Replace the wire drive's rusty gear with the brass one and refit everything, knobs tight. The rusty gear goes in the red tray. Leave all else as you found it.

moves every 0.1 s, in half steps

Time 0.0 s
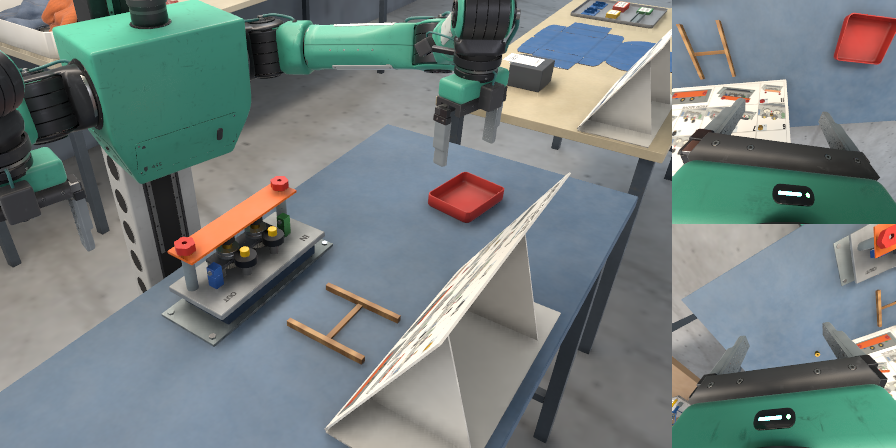C535 R413612384500600500575500566110e332596408 L550618465499600501576500565110e549601550

R499498502 L499498504
L499500502
Re503496499 Le501498498
R501500504e501490498 Le502494501
Re496484499 Le503490503
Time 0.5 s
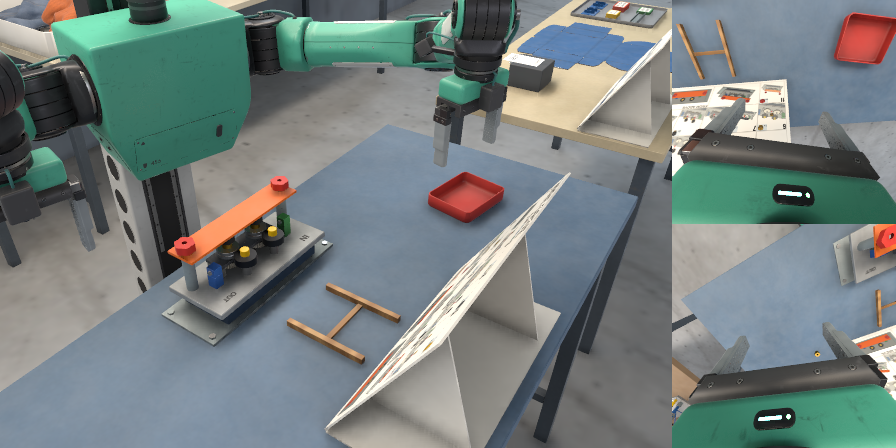C535 R413612384500600501575499566110e331595408 L550618464500600500576500565110e549600550

Re496482501 Le503488503
Re496480501 Le503486503
R499498502e496478499 Le503484503
Re494474498 Le503480503
Re494474500 Le503482503
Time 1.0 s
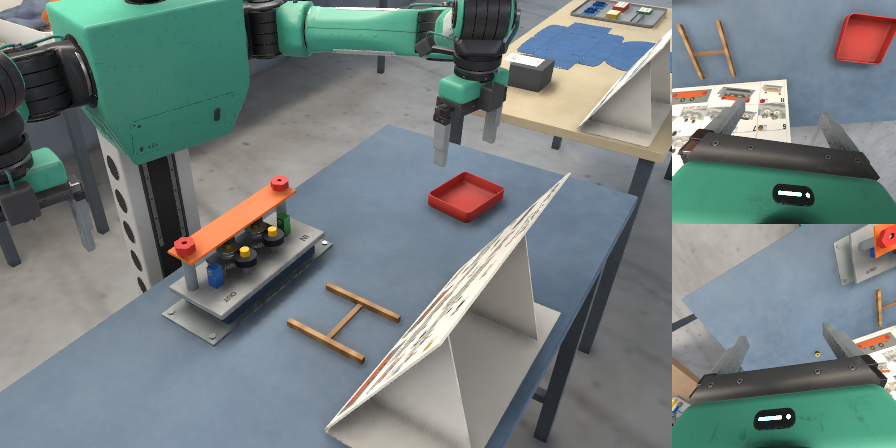C535 R413612384500600501575500566110e329590408 L550618465499600501576500565110e550596552

R499498504e496476501 Le503484503
Re498480499 Le501486503
R499496502 L501498504
Re503490499 L501496503e501494498
hold
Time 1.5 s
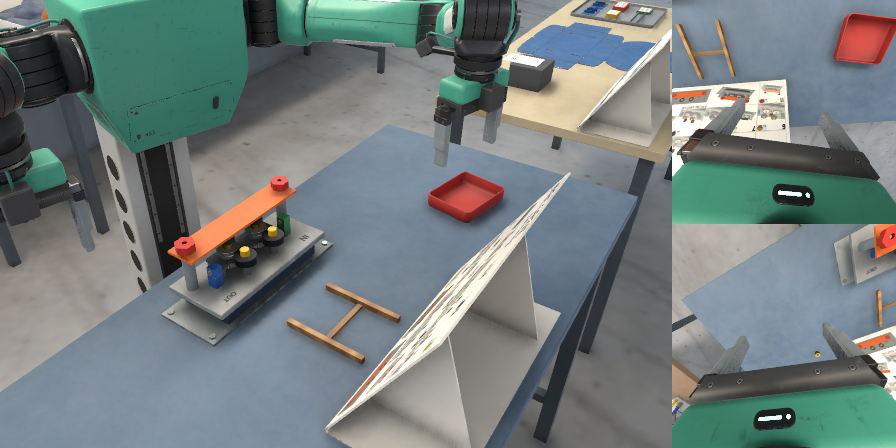C535 R413612384500600501575499566110e327585409 L550618465499600501576500565110e551593553

hold
hold
hold
hold
L499498504 B498493507
B495479520
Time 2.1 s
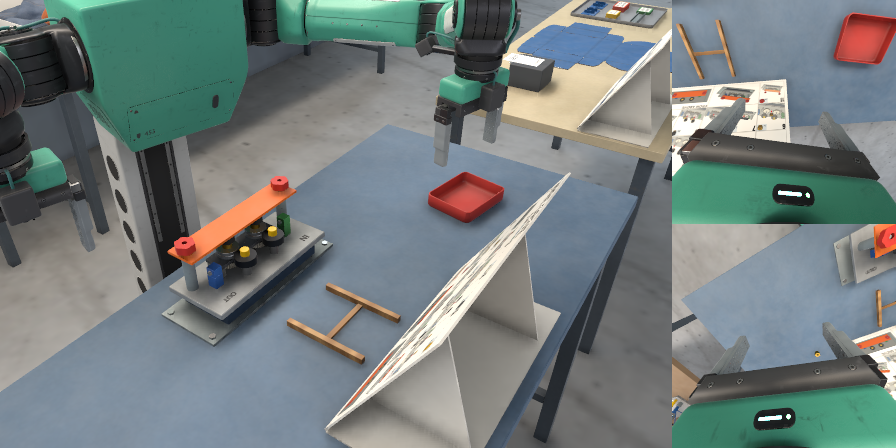C535 R413612384500600501575500566110e327585408 L550618465499600500575500566110e550592554

B493463536
B491452546
B490445552
B489445553
B490450549
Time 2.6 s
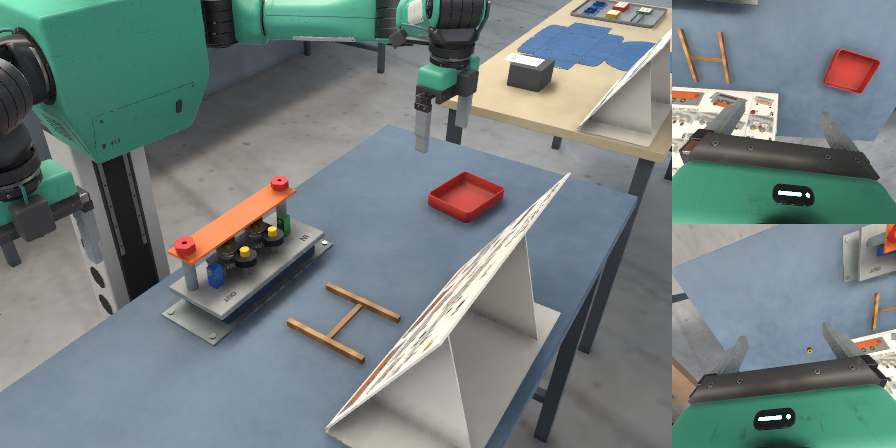C535 R419612375500600501563499578110e331585385 L541617478500600500563500577110e527592566

B492460539
B495474525
hold
hold
hold
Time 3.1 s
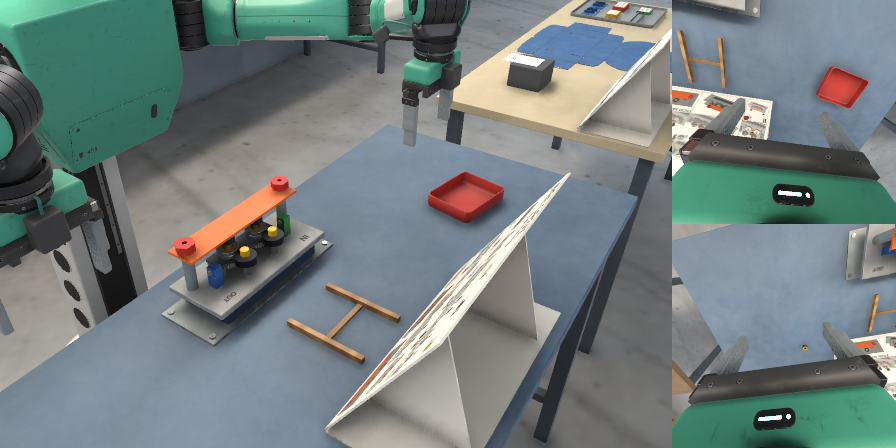C535 R424612372500600501557499582110e335585375 L537618484499600500557500582110e516592570

R499496504
hold
hold
hold
hold
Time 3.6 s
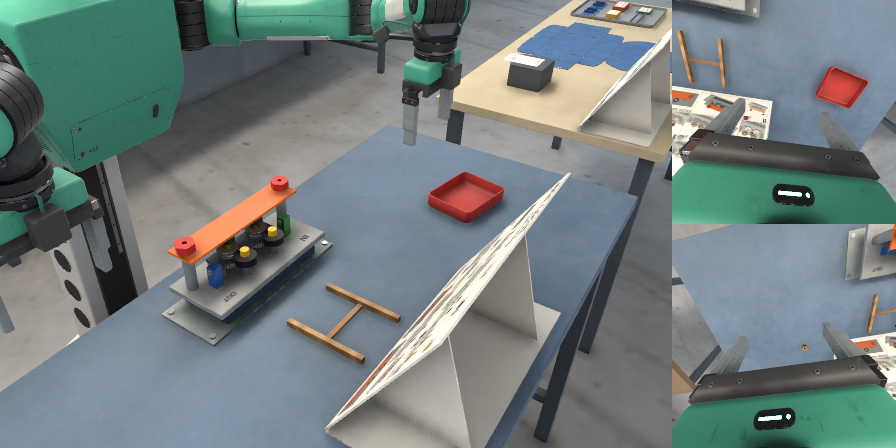C535 R423612372500600501557499582110e335585375 L537618484499600500557500582110e516592570

R503498518498500499460 L485498506498502499460e500492506
R505498535498502499460 L466498506498508499460e500476513
R512496565498514499460 L445496507499536497460e499454523
R518496590500528500460 L430496506500568500466e497454520
R525496614500548500476 L430496508500592500500e498470512
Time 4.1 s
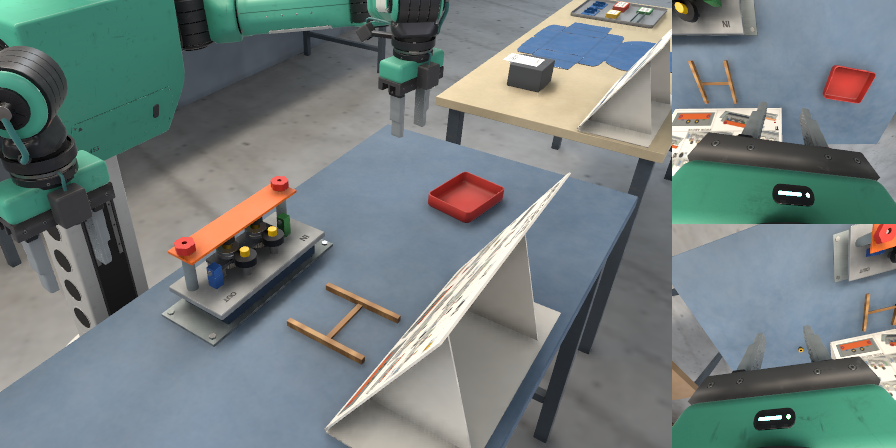C535 R426612384500600500565500576045e338584375 L526617484500600500576500565042e516584575

R528500625500564500500 L438502509500602500500e500498506
R532498631501572498500 L445500507500608500500e501506504
R530500632501572498500 L443500506502610501500e500500500
R528510632503572499500 L441496506502610501500e497480501
R527524627503574499500 L441496506500608500500e498484499
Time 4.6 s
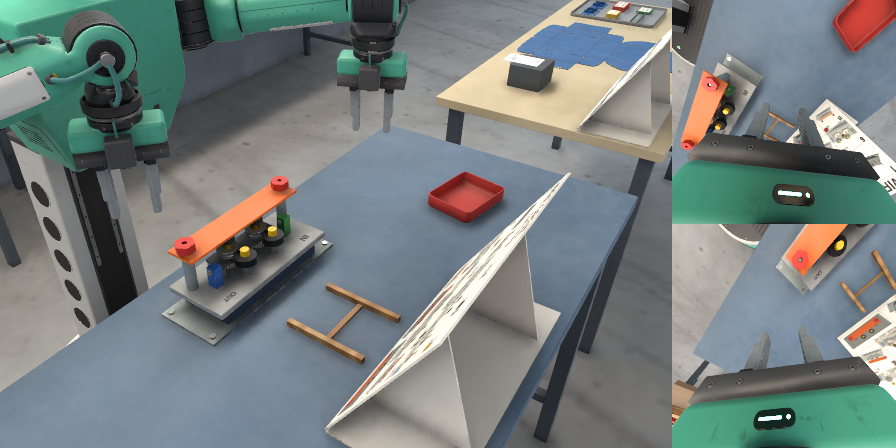C535 R434613417500600499597500524042e353579375 L511618486500600500596500473042e516582577

R525548616501574498500 L441498506500608500500e500502494
R522572600501570498500 L444500504500608500500e501512490
R516590571503556499500 L444500504502610501500e501508490
R509592541503540499500 L442498504502610501500e501506490
R503570518501522498500 L442498504500608500500e498488493
